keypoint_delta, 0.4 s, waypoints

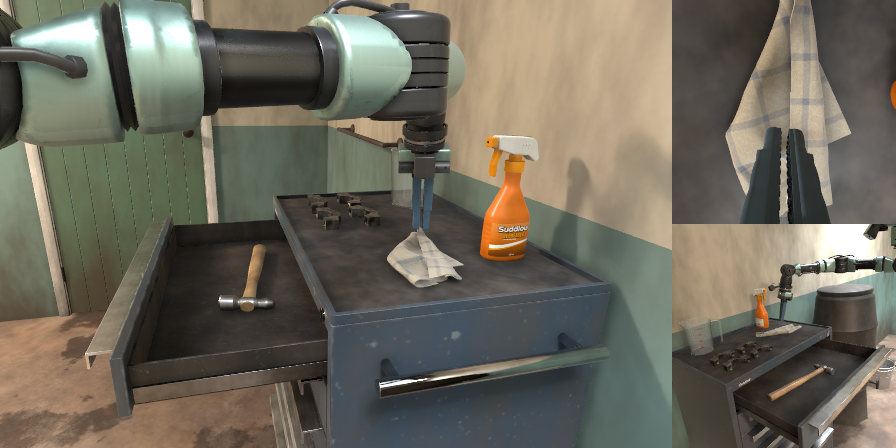R 153 221 718, 7 98 20, 99 -5 -14, 4. Camera 405, 0 30 95, 100 -2 0

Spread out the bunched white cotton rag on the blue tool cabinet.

R500505477488505451480507461
